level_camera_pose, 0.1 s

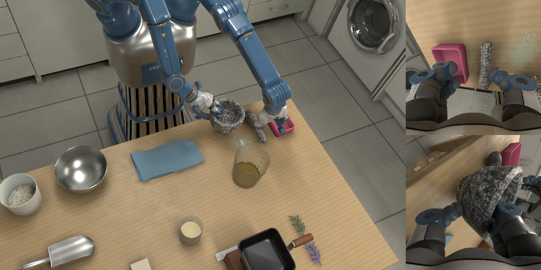R 140 1144 818, 68 72 -8, 72 -69 -8, 18, tips 0 -27 115, 15 14 117, -14 14 116. L 352 1134 786, 16 97 16, -90 21 -38, 46, tips 0 35 116, 15 -33 117, -15 -33 117. Camera 1238, 8 84 53, 100 -9 0
R535786454568572492572431492018t500500500i500500500m500500500 L588783446516597516410521462046t500500500i500500500m500500500

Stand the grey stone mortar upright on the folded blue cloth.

R534779455570571491570429492003t500519490i501484490m500486490 L588783447516597516410521462046
